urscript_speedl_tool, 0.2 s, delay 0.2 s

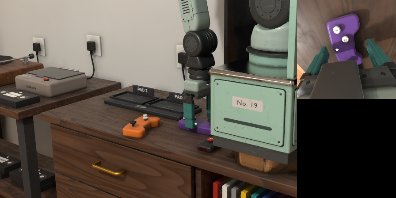R 135 453 1364, 0 100 0, 67 0 74, 94. Camera 487, -1 27 96, 100 4 0

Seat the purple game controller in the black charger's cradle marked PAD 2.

speedl(in_tool([0.001, 0.001, 0.005, 0.00, 0.00, 0.00]), a=5)
rq_move(0)
